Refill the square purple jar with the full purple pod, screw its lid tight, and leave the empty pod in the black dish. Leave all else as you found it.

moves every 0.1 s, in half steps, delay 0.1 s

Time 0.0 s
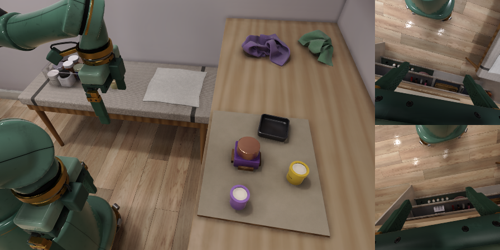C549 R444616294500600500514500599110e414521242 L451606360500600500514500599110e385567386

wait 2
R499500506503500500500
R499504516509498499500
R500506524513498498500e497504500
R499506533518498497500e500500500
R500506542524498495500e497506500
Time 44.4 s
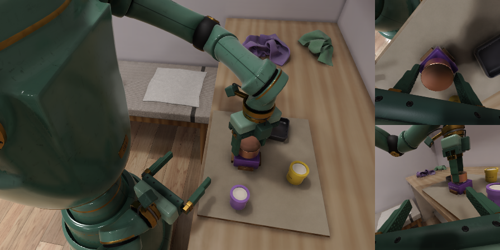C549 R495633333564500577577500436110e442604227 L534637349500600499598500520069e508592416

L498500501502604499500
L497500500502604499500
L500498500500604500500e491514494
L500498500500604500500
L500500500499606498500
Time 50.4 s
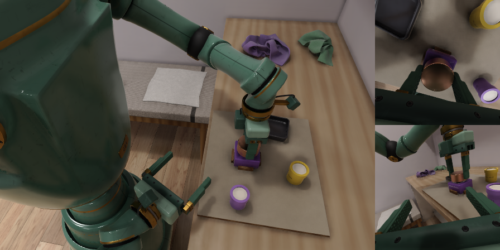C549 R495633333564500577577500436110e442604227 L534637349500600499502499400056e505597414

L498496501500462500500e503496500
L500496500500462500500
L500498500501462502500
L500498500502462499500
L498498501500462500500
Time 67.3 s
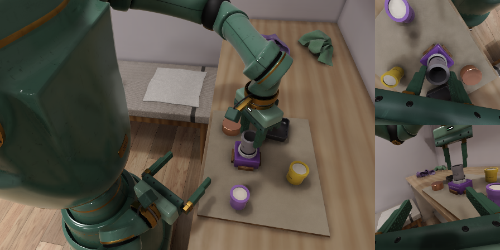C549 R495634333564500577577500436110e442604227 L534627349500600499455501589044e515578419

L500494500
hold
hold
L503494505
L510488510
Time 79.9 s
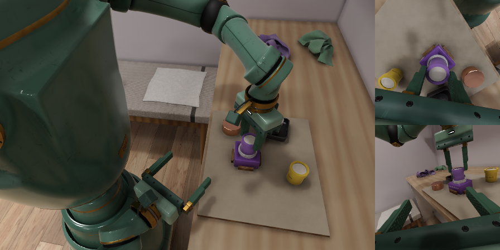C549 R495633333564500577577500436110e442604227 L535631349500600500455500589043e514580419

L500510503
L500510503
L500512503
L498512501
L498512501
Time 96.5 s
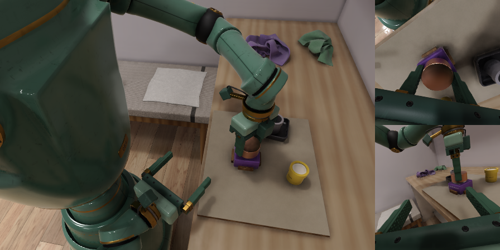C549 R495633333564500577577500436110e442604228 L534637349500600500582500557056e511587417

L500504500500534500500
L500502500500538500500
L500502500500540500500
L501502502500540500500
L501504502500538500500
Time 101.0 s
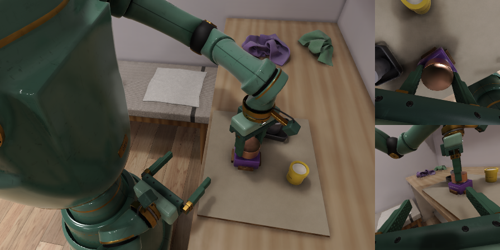C549 R495633333564500577577500436110e442604227 L534637348500600500412500453056e507594415

L500504500500538500500
L500502500500538500500
L500502500500540500500
L498502501500540500500
L498502501500538500500
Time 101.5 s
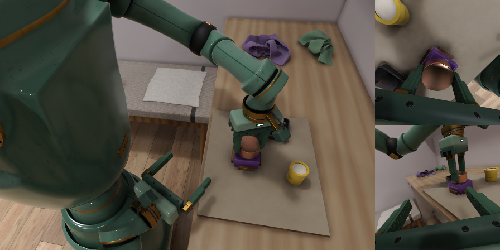C549 R495633333564500577577500436110e442604227 L534637348500600500401500487056e506595414

L500502500500530500500
hold
L500502500500504500500
hold
hold
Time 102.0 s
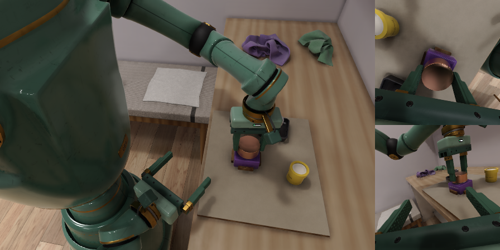C549 R495633333564500577577500436110e442604227 L534637348500600500400500505056e506595414

L500500500
hold
hold
hold
L500500500500500500515
L500502503500500500513
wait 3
L500500500
L500500500500492500500
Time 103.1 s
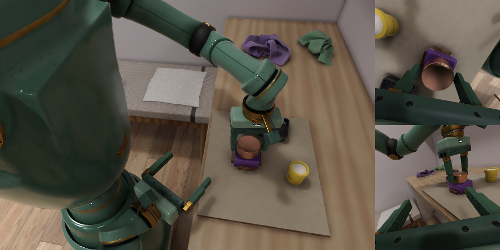C549 R495633333564500577577500436110e442604227 L534638349500600500400500505069e506595414

L500500500500470500500
L498500501500446500500
L498500501500420500500
L500498500500404500500
L501498502500400500500e505492504
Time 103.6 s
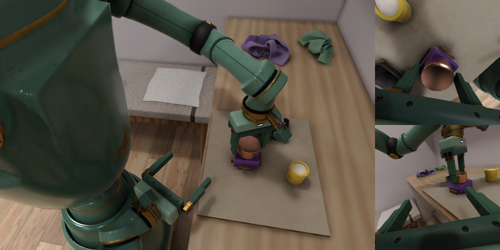C549 R495633333564500577577500436110e442604227 L534638349500600500409500458069e507593416

L500498500500398500500
L498498501500398500500
L498498501500398500500
L500500500500398500500
L500500500501398502500e504492499
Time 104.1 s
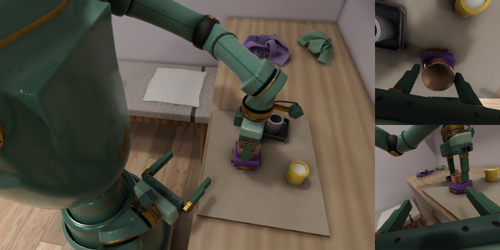C549 R495633333564500577577500436110e442604227 L534638349500600500483500401069e509590417

L500498500501398502500
L497500500500398500500
L500500500500398500500
L500498500500398500500
L498498501498398501500e502494503
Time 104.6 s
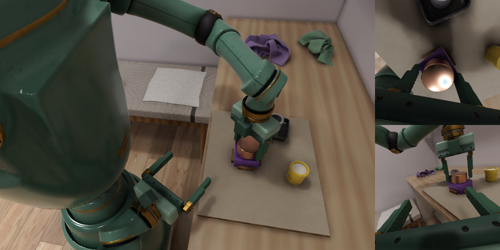C549 R495634333564500577577500436110e442604228 L535638349500600500572500431069e511587417

L498500501500398500500
L497500500500398500500
L499498498500398500500
L500498500498398501500
L500498500498398501500
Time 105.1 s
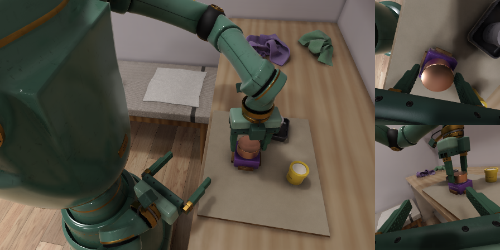C549 R495634333564500577577500436110e442604228 L534638349500600500598500520069e512584418

L497500500500398500500e504494499
L500500500500398500500
L500500500498398501500
L500500500498398501500
L500498500501398502500
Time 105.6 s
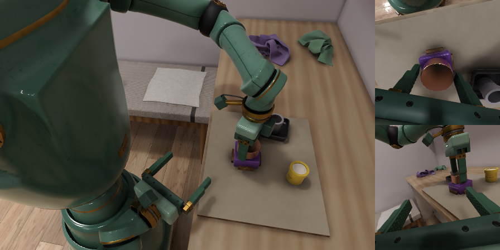C549 R495633333564500577577500436110e442604227 L534638349501600499539501592069e514581419

L500498500501398502500
L500498500500398500500e501492502
L498498501500406500500
L498498501500426500500
L500498500500448500500
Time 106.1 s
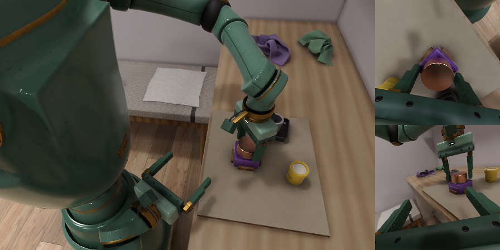C549 R495633333564500577577500436110e442604228 L534638349500600500450500587069e515578418

L500500500500474500500
hold
hold
L500498500499502498460
L500498500500502500460
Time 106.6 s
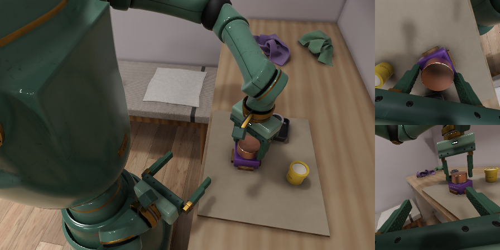C549 R495633333564500577577500436110e442604228 L534638349500600500436500577069e515577418

L498498501500500500460
L498500501500500500490
L498498501500500500490
L498498501500500500490
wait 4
L500500500500510500500
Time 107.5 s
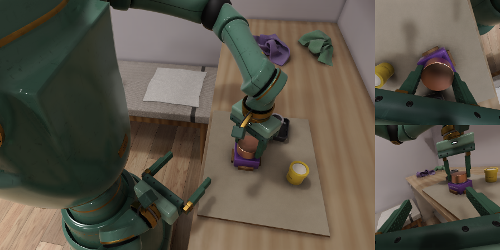C549 R495634333564500577577500436110e442604228 L534638349501600500436500577057e515577419

L500500500500530500500
L500502500500548500500
L500504500500554500500
L498504501500554500500
L498504501500554500500
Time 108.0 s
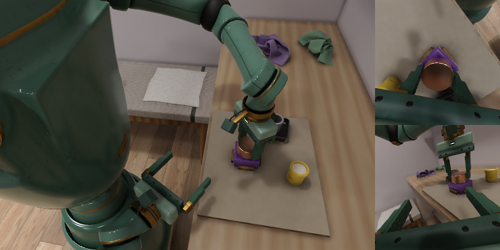C549 R495633333564500577577500436110e442604228 L534638349500600500472501596057e514578418

L498502501500556500500
L498502501500556500500
L498504501500556500500
L498502501500556500500
L498502501500554500500
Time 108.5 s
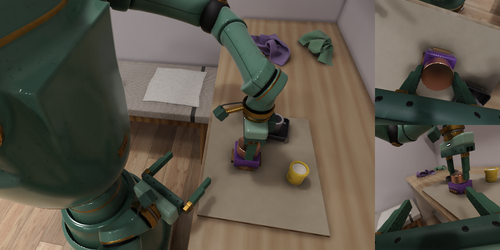C549 R495633333564500577577500436110e442604228 L534638349500600499524501597057e514580418

L498504501500554500500
L500502503500556500500
L500502503500556500500
L500504503500554500500
L500504503502554499500
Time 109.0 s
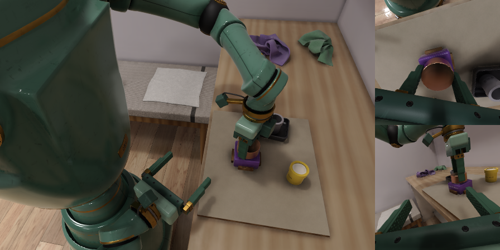C549 R495633333564500577577500436110e442604228 L534638349500600499569501572057e513581418

L500502503502556499500
L500502503500556500500
L500502503500554500500
L500504503500554500500
L500504503502556499500
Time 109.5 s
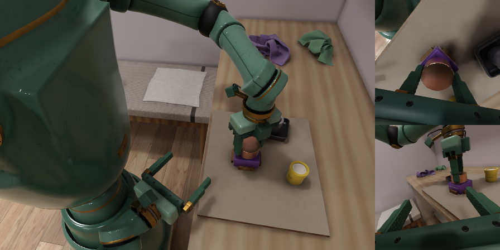C549 R495633333564500577577500436110e442604228 L534638349500600499596501528057e513582418

L500502503502556499500
L500502503500554500500
L501504502499554498500
L501504502499556498500
L502502503500556500500
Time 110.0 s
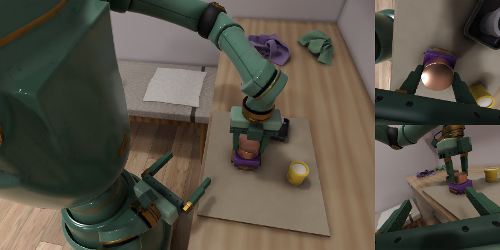C549 R495633333564500577577500436110e442604228 L534638349500600499597500475057e512584418

L502502503502554499500
L501502502500554497500
L502502503499556498500
L502502503499556498500
L501504502500554497500
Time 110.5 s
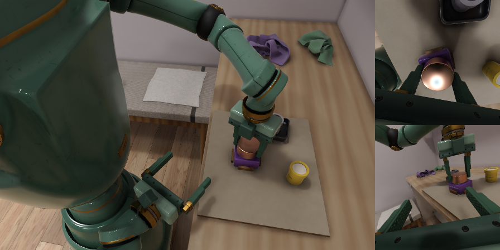C549 R495633333564500577577500436110e442604228 L534638349499600499572500430057e512585418

L501502502500554497500
L502502503499556498500
L501502502499556498500
L501502502500554497500
L503502500500554497500
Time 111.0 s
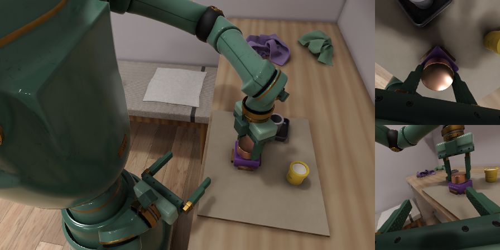C549 R495633333564500577577500436110e442604228 L534638349499600500527500404057e511586417

L503502500499554498500
L503502500499554498500
L503502500499556498500
L503502500499556498500
L503502500499554498500
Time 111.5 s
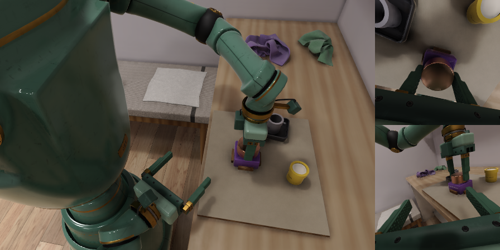C549 R495633333564500577577500436110e442604228 L534638349500600500475500403057e511587417

L501502502499554498500
L501502502499556498500
L501502502500556500500
L503502500500554500500
L502502499498554501500
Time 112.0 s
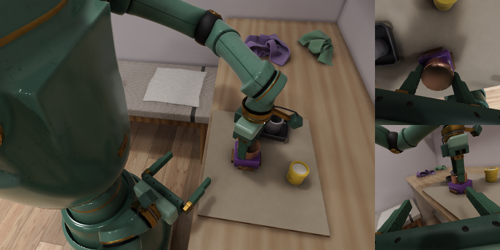C549 R495633333564500577577500436110e442604228 L534638349500600500430500429057e510588417

L500502500500554500500
L500504500499554498500
L500502500498556501500
L500502500500556500500
L500502500500554500500
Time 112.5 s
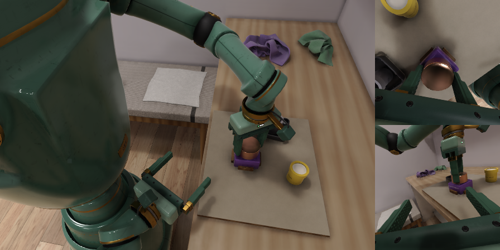C549 R495633333564500577577500436110e442604228 L534638349500600500404500473057e509589417

L500502500500554500500
L500502500500546500500
L500502500500526500500
hold
hold
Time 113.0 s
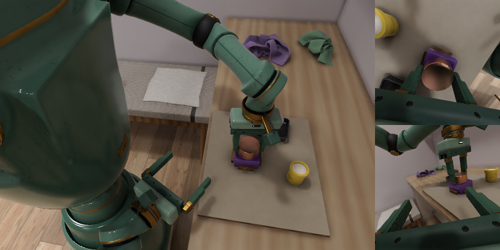C549 R495633333564500577577500436110e442604228 L534638349500600500400500505057e509590416

L500500500500500500500
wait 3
L500500500500500500514
L500500500500500500512
hold
hold
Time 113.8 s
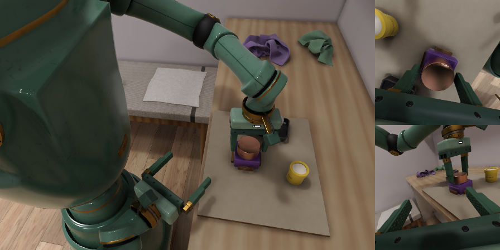C549 R495633333564500577577500436110e442604228 L535638349500600500400500505069e509590416

hold
L498500501500482500500
L498500501500458500500
L500500500500436500500
L499500498500418500500
L499500498500408500500
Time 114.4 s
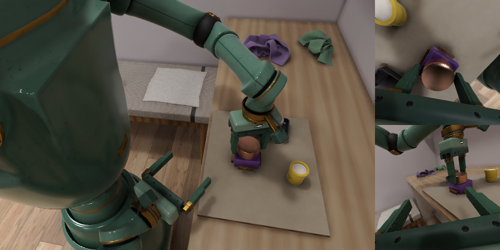C549 R495633333564500577577500436110e442604228 L535639349500600500405500469069e510589417

L500500500498406501500
L500500503498404501500
L498500501500404500500e501496502
L498498501500406500500
L500498500500406500500
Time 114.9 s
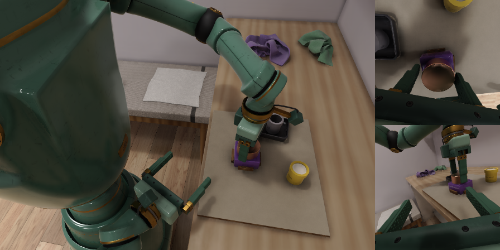C549 R495633333564500577577500436110e442604228 L534639349500600499465499406069e511587418

L500500500500406500500
L499500498501406502500
L500500500501406502500
L500498500500404500500
L498498501500404500500
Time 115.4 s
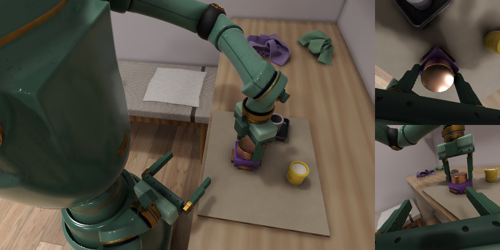C549 R495634333564500577577500436110e442604228 L535639349500600500552500414069e512583418

L498498501500404500500e502496503
L498500501500406500500
L497500500500406500500
L500498500500404500500
L500498500498404501500
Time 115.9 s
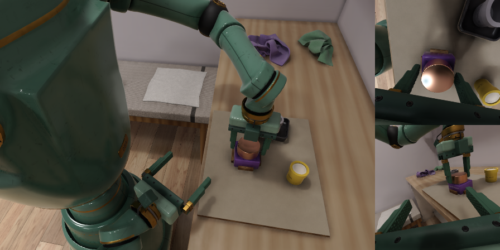C549 R495633333564500577577500436110e442604228 L534639349500600500599500487069e513581418

L500498500498414501500
L498498501500430500500
L500498500500454500500
L500498500500480500500
hold
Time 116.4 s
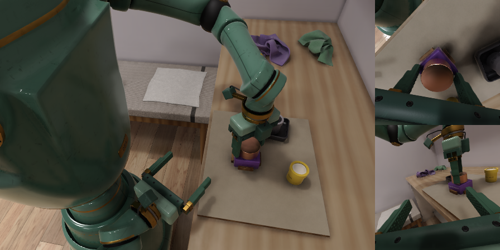C549 R495634333564500577577500436110e442604228 L534639349501600499587500549069e514579419

L498500501500500500460
L500500500500500500460
L500498500500500500460
L500498500500502500490
L500498500500502500490
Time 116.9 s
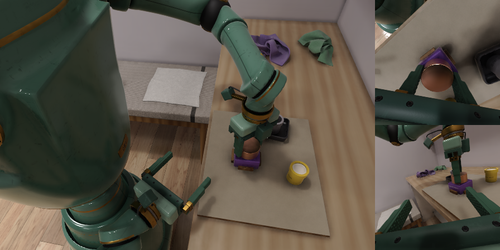C549 R495634333564500577577500436110e442604228 L534639349500600499587500549057e514579419

L500498500500500500490
hold
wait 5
L500498500500504500500
L500500500500518500500
L500500500500532500500
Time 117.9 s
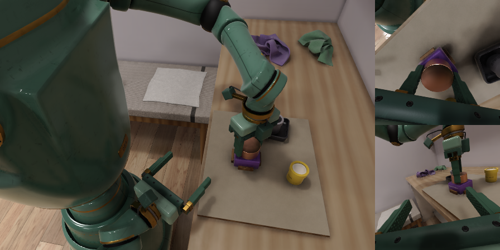C549 R495633333564500577577500436110e442604228 L534639349500600499590500544057e514579419

L500502500500538500500
L500504500500540500500
L500506500500540500500
L499504498500540500500
L499504498500540500500
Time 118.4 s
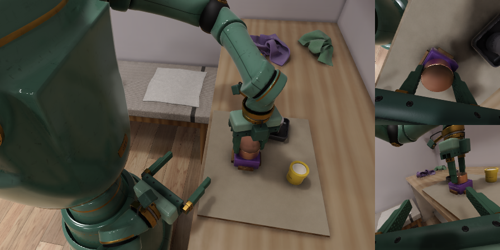C549 R495633333564500577577500436110e442604228 L535639349500600499600500508057e514580418

L499504498500538500500
L499504498500538500500
L499502498500540500500
L499504498500540500500
L499504498500538500500
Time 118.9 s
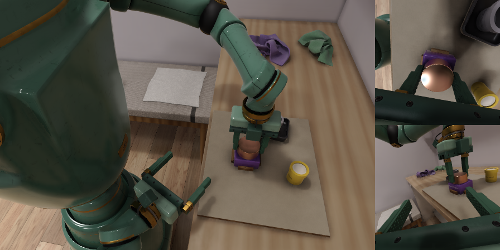C549 R495633333564500577577500436110e442604228 L535639349500600499596500471057e514581418

L499502498500532500500
L499502498500524500500
L499504498500522500500
L497504500500522500500
L497504500500520500500
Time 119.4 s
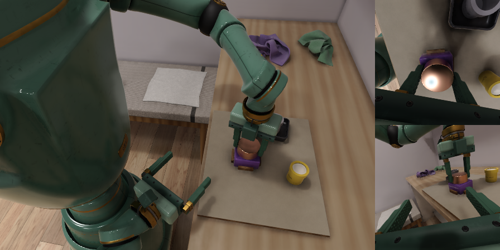C549 R495633333564500577577500436110e442604228 L535639349500600499586500449057e513581418

L497502500500520500500
L497504500500522500500
L497504500500522500500
L497504500500520500500
L497504500500520500500
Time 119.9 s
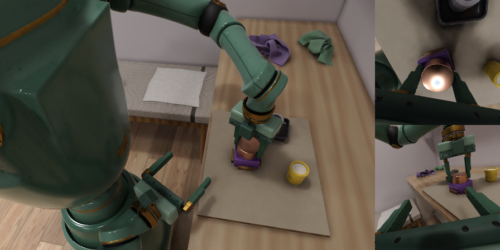C549 R495633333564500577577500436110e442604228 L535639349500600499574500433057e513582418

L497502500500522500500
L497504500500522500500
L497504500500522500500
L497504500500522500500
L497504500500522500500
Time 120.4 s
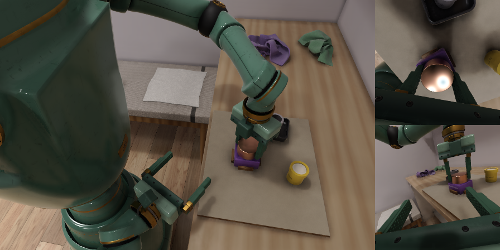C549 R495633333564500577577500436110e442604228 L535639349500600499559500420057e513582418

L497504500500522500500
L497502500500522500500
L497504500500522500500
L498504501500522500500
L498504501500522500500
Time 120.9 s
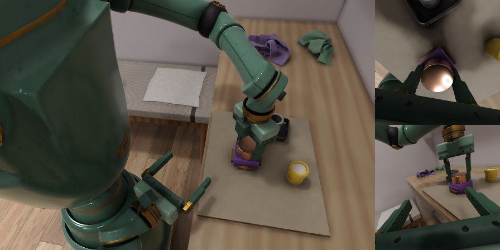C549 R495633333564500577577500436110e442604228 L535639349500600500543500410057e513583418

L498504501500522500500
L498502501500522500500
L498504501500518500500
L497504500500512500500
L496502501500512500500
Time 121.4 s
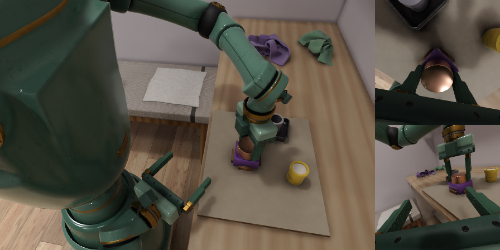C549 R495633333564500577577500436110e442604228 L535639349500600500530500405057e512583418

L496502501500512500500
L498504501500510500500
L498504501500510500500
L498504501500510500500
L498504501500510500500
